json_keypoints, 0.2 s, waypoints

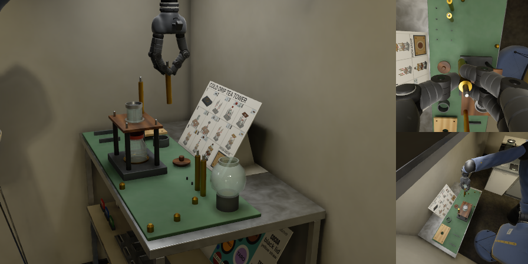R 751 -190 394, -1 -1 -100, -99 -15 1, 2, tips 0 -14 176, 15 6 176, -15 15 178. Base. Camera 482 -1605 643, 24 92 -31, 97 -25 1
{"arm": {"points": [752.9, -189.8, 513.5, 762.0, -188.8, 393.4, 740.7, -192.1, 393.7], "thumb": [0.0, -13.8, 175.8], "index": [15.2, 5.7, 176.1], "middle": [-15.2, 14.8, 178.3]}, "base": [0.0, 0.0, 0.000]}

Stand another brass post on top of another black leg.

{"arm": {"points": [724.5, -153.7, 513.1, 731.8, -152.4, 392.9, 712.1, -155.5, 393.3], "thumb": [0.0, -2.9, 171.3], "index": [15.2, 3.7, 176.1], "middle": [-15.2, 0.3, 172.3]}}
